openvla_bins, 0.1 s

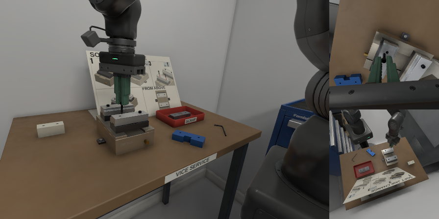R -115 -26 441, -7 95 31, -90 -20 39, 9. Camera 265, 7 -95 -31

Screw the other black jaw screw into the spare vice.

126 129 130 128 128 128 0
